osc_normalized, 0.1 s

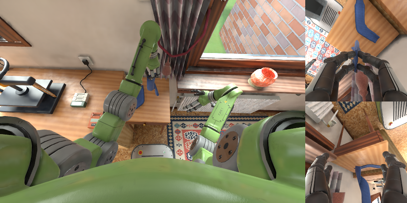R 438 -271 871, 26 48 -84, -87 50 1, 126, tips 18 -74 147, 18 74 147, -18 74 147, -18 -74 147. L 534 -4 1031, 0 0 -100, 83 55 0, 1, tips 19 9 144, 18 -8 144, -18 -8 144, -18 8 144. Base. Camera 96 -3 1549, 45 -1 -89, -2 -100 0

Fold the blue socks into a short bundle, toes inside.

[0.000, 0.000, 0.000, 0.000, 0.000, 0.000, -1.00, 0.000, 0.000, 0.000, 0.000, 0.000, 0.000, 0.000, 0.000, 0.000, 0.000, 0.000, 0.000, 0.009, 0.005, 0.019, 0.000, 0.000, 0.000, 1.00, 0.000, 0.000, 0.000, 0.000, 0.000, 0.000, 0.000, 0.000, 0.000, 0.000, 0.000, 0.000, 0.000, 0.000, 0.000]
